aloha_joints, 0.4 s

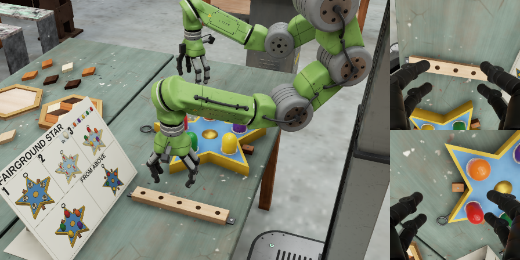R joints -7 0 43 70 120 148 -18, 514 -144 200, 0 1 -100, -81 58 1, 89, tips 18 -52 146, 18 52 146, -18 52 147, -18 -52 147. L joints 30 -27 60 77 125 141 -78, 381 370 178, 0 0 -100, 99 13 0, 69, tips 19 42 147, 18 -43 147, -18 -42 147, -18 43 146. Torso joints 847. Base. Camera 30 1187 941, 28 -77 -57, -94 -34 0
[0.526, -0.466, 1.039, 1.338, 2.186, 2.468, -1.353, 0.55, 0.019, 0.042, 0.147, 0.018, -0.043, 0.147, -0.018, -0.042, 0.147, -0.018, 0.043, 0.146, -0.117, 0.001, 0.749, 1.218, 2.092, 2.591, -0.315, 0.70, 0.018, -0.052, 0.146, 0.018, 0.052, 0.146, -0.018, 0.052, 0.147, -0.018, -0.052, 0.147, 0.847, 0.000, 0.000, 0.000]

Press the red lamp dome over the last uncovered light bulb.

[0.525, -0.466, 1.039, 1.339, 2.186, 2.468, -1.352, 0.54, 0.019, 0.042, 0.147, 0.018, -0.043, 0.147, -0.018, -0.043, 0.146, -0.018, 0.043, 0.146, -0.022, -0.056, 0.839, 1.171, 2.113, 2.555, -0.684, 0.80, 0.018, -0.060, 0.146, 0.018, 0.060, 0.146, -0.018, 0.060, 0.147, -0.018, -0.060, 0.147, 0.848, 0.000, 0.000, 0.000]
